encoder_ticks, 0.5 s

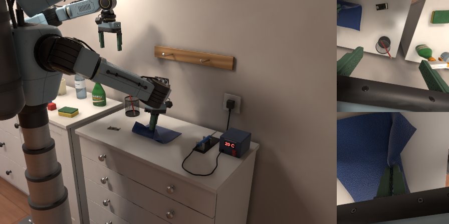R joints 55 32 -71 73 74 -94 -52, 444 -227 48, -30 1 -95, -95 0 30, 4. L joints 100 18 -81 80 97 -104 64, 485 64 390, 0 0 -100, 0 100 0, 110. Torso joints 366. Camera -545 -1043 673, 74 54 -39, 59 -81 1
2675,2416,1240,2879,2885,974,1453,4,3185,2249,1130,2955,3155,868,2775,110,366

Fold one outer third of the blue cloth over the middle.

2690,2342,1230,2717,2896,959,1373,24,3185,2249,1130,2955,3155,868,2775,110,366
